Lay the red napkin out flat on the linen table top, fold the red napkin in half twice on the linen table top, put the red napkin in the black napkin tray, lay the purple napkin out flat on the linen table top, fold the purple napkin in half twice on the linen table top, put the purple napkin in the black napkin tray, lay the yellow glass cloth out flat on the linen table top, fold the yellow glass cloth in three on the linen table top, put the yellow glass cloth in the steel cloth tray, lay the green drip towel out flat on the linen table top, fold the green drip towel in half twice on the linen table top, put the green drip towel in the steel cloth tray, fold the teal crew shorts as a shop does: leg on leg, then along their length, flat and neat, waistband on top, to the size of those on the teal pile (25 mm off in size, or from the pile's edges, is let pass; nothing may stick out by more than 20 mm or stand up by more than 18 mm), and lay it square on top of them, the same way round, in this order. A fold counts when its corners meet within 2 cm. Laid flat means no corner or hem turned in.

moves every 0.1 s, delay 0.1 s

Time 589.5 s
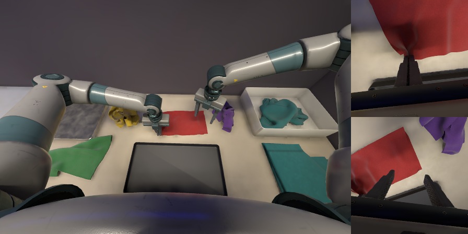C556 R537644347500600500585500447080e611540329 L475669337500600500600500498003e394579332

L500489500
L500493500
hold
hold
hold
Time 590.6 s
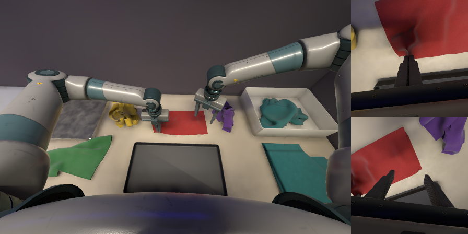C556 R537644347500600500585500447080e611540329 L474664341500600499600500498003e393576333

L499502508
L499508503
L500513500
L500515498
L501516497
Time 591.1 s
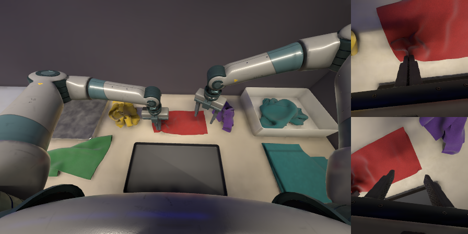C556 R537644347500600500585500447080e611540329 L474667344500600499600500498003e393576333

L501515498
L500513498
L500510498
L500506498
hold
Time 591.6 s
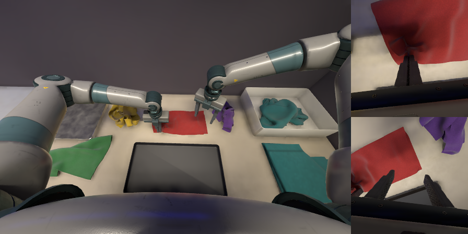C556 R537644347500600500585500447080e611540329 L474672343500600499600500498003e394580332

hold
hold
L499502499500500500505
L498502499500500500510
L497502499
L495502498500501500509
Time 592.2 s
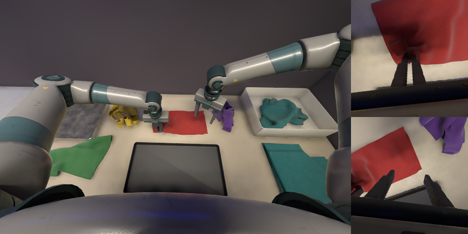C556 R537644347500600500585500447080e611540330 L474672344500600500600500498012e394580332

L494503498
L494503498500500500509
L493503499
L493503499500499500509
L492503499
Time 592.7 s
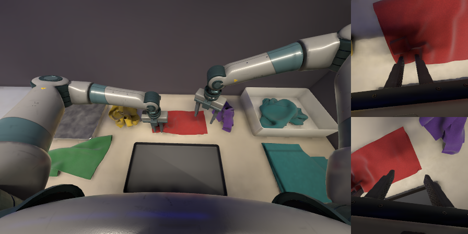C556 R537644347500600500585500447080e611540330 L472672344500600500600500498029e392580331

L492503498500500500509
L492503498
L493503498499500501505
L493503499
L494503499
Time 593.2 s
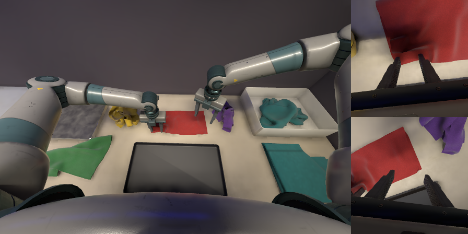C556 R537644347500600500585500447080e611540330 L470672344500600500600500498049e390580330

L495503499500500500500
hold
hold
hold
hold
R500499500500504500500 L498499498
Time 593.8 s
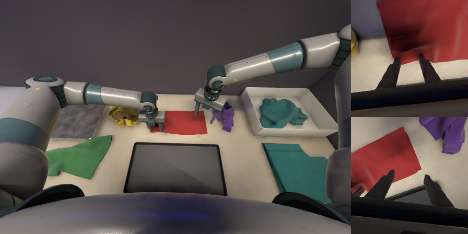C556 R537644347500600500585500447080e611540330 L469672344500600500600500498049e389580330

R500499501500508500500 L498495498
R500499503500514500500 L498489498
R500499504500519500500 L499483499
R500499504500522500500 L500481499
R500499504501523500505 L501482499500501500503
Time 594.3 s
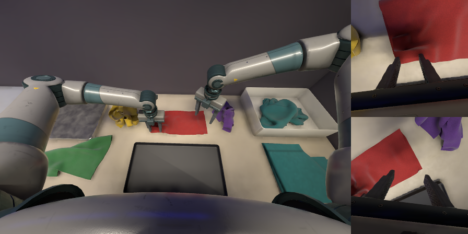C556 R537644348500600500577500436080e611540329 L469670343500600500600500498050e388578329

R500499504501520500500 L501485499500507500500
R500499504500516500504 L500486500500514500503
R501500504500513500500 L500487500500520500500e502486505
R501500504500511500500e498500501 L500488501500523500503
R501501504500510500500 L500488501500524500500
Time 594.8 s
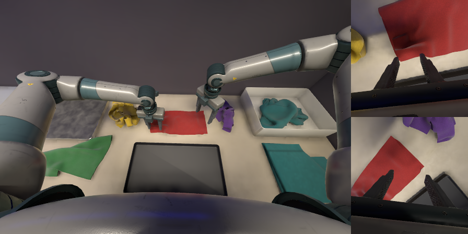C556 R537644350500600500557500418084e611541329 L469664343500600500599500485056e388574330

R501501504500510500503 L500488502500524500503
R500501504500510500500 L500489502500524500500
R500502504501511500500 L500490503500523500504
R501502504501511500500 L501490504500523500500
R501502503501511500504 L501490505500524500500
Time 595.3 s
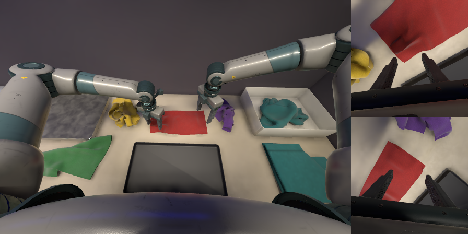C556 R537644352500600500544500410087e611541330 L469659345500600500588500453066e388568332

R502502503500510500500 L501490505500524500500
R502503503500510500500 L501491505500524500506
R502504503500510500500 L501491507500523500500e505488504
R501504503500511500503 L502492507500523500503
R501504503500511500500 L502492507500523500500
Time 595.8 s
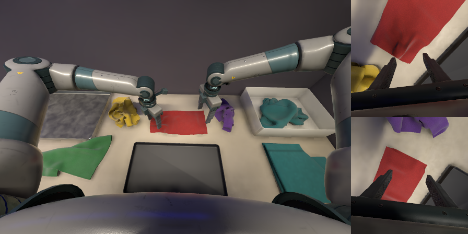C556 R538646354500600500530500405091e611542330 L469655347500600500567500426072e389564333

R502504502500511500500 L502493507501524500503
R502504502500510500500 L501493508501524500500
R502505502501510500504 L501494509500524500503
R502505502501510500500 L501495509500524500500
R502505502500511500500 L502496510500523500503
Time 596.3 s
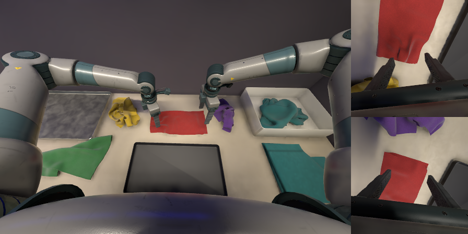C556 R539648356500600500515500401098e611544330 L470653351500600500538500408081e390561334

R503505502500511500500 L502496510501523500500
R502505502500510500500 L503497510500523500500
R502505501500509500500 L502497509500520500500
R501504501500507500505 L502498507500516500500e505495503
R501502500
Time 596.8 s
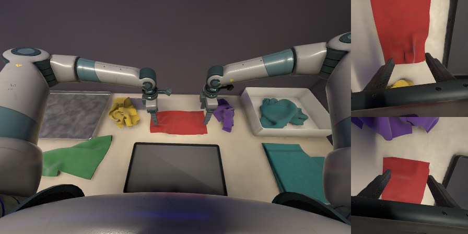C556 R540651357500600500500500400098e611546330 L471652355500600500506500400084e392559335

L500499501501505500504
hold
L500499499500500500497
hold
R500499499501500500503
